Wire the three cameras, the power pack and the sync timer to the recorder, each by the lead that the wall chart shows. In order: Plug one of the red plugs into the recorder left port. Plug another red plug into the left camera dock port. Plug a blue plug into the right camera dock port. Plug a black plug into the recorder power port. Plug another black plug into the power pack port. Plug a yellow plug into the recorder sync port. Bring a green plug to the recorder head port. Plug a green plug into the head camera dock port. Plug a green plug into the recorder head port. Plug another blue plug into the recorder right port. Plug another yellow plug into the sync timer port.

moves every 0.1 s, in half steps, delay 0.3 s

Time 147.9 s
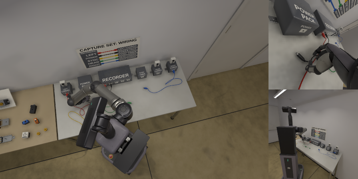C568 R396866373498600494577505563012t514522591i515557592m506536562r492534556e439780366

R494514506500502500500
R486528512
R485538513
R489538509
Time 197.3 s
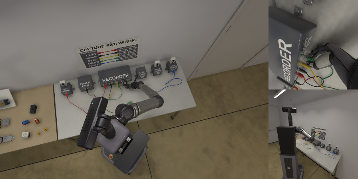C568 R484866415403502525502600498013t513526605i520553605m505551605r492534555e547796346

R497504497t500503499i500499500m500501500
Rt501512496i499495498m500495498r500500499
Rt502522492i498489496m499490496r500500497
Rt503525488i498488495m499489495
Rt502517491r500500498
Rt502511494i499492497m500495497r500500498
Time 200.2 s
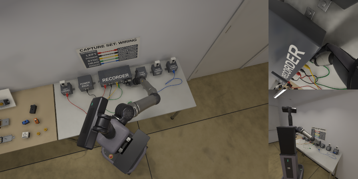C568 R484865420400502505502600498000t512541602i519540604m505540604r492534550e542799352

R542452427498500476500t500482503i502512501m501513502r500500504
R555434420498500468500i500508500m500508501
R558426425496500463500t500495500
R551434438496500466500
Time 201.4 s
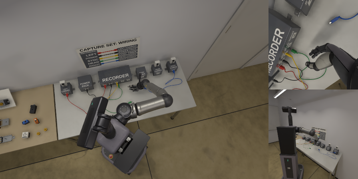C568 R499848399405531506531595496022t513522604i520556605m505557605r492534555e556768339

R492502468501526465500e472400556
R488500466498528462500e467416557
R485500466498528462500e482464530
R485500464495536456500e496506513
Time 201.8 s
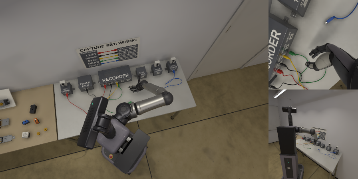C568 R499849396411543514543590493022t513522604i520556605m505557605r492534555e554758343

R488500463495542448500
R488500466492548445500
R488500469489550442500
R485502469485550444500
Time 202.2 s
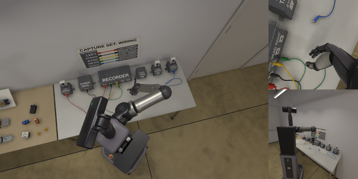C568 R497849389429565528562576480022t513522604i520556605m505557605r492534555e552755348

R485504466480550445500
R484508465478552448500
R484512465475554451500
R484516465472556454500
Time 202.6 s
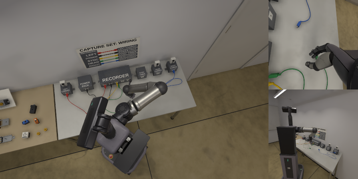C568 R496850384465586538574550455022t513522604i520556605m505557605r492534555e545762361

R484520465472556457500
R486528462477558464500
R486536462481556471500
R491542463488544480500
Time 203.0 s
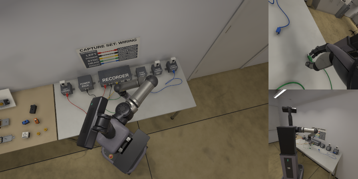C568 R494853378503596529563520425022t513522604i520556605m505557605r492534555e530770376

R492540470496530490500
R497528480501516496500
hold
hold
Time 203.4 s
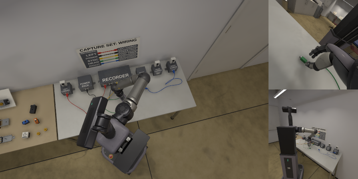C568 R493860371524596517542506409022t513522604i520556605m505557605r492534555e520774381

hold
R510512504500502500500
R519524507
R519536507499502499500
R513538504
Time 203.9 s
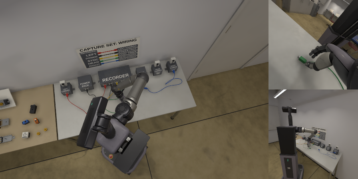C568 R493862370525595517539507408022t513522604i520556605m505557605r492534555e519775381

R504532501
R500524500
R499512499
hold
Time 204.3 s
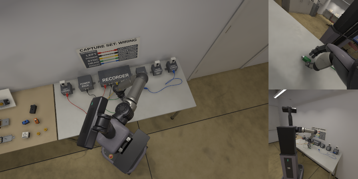C568 R496868371526595516538506408022t513522604i520556605m505557605r492534555e517777382

hold
Rt500505500i500496500m500497500
Ri500495500m500496500
Rt500505500i500495500
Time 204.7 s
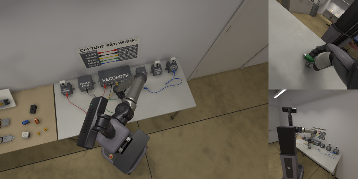C568 R496870371526595516538505408022t513522604i520556605m505556605r492534555e516777383

Rt500505500i500495500m500496501
Rm500496501
Rt500505499i499497499m500498500
Rt502516494i498492497m499494497r500500498
